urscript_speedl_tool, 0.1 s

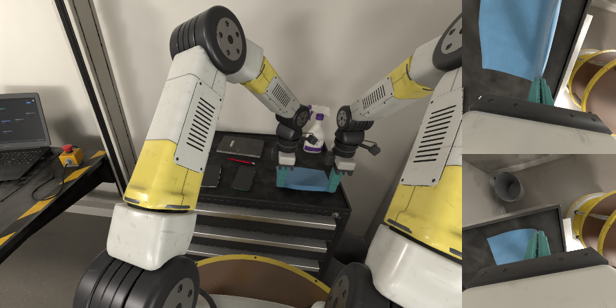R 352 525 590, 0 100 1, -15 1 -99, 2. L 179 523 614, 0 100 1, -14 1 -99, 2. Camera 572, 0 55 84, 100 0 0

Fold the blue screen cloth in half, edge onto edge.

speedl(in_tool([-0.004, -0.131, -0.080, 0.00, 0.00, 0.00]), a=5) # right
rq_move(248) # right
speedl(in_tool([0.002, -0.149, -0.080, 0.10, -0.02, 0.08]), a=5) # left
rq_move(248) # left
